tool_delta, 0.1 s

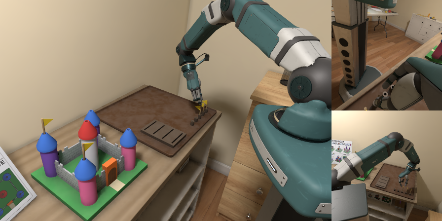R 196 460 889, 45 89 0, -17 8 -98, 11, tips 15 28 125, 16 65 126, 7 43 74. Base. Camera 557, 4 51 86, 100 -9 0

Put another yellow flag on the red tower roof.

R498502498501501500500t500500500i500500500m500500499 B500500500
